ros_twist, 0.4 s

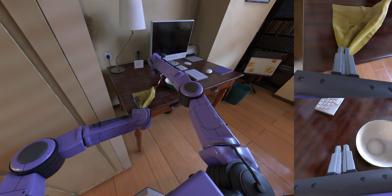R 757 -489 130, 41 -57 -71, -81 -58 0, 6. L 549 -202 21, 78 -29 -56, -34 -94 0, 2. Camera 126 -38 503, 68 -34 -65, -45 -89 0

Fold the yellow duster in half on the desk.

right_twist: {linear: {x: -0.030, y: -0.041, z: 0.009}, angular: {x: 0.00, y: 0.00, z: -0.12}}
right_gripper: {position: 0.000}
left_twist: {linear: {x: 0.000, y: 0.000, z: 0.000}, angular: {x: 0.00, y: 0.00, z: 0.00}}
left_gripper: {position: 0.000}
